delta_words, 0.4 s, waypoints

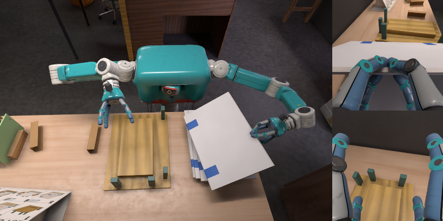R -170 604 366, 22 40 -89, -75 65 10, 126, tips 0 -73 123, 72 0 123, 0 72 123, -72 0 123. L 383 703 367, -92 32 -22, -38 -67 63, 14, tips 0 7 123, 7 0 123, 0 -20 120, -22 0 121. Base. Camera 955, 2 82 57, 100 -2 0

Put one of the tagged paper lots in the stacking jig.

R right 0m500500500 L left 74 up 48 away 8 tipaway 2 ccw 17 tipright 2 close 14t501472476i460502453m502532479r535503475
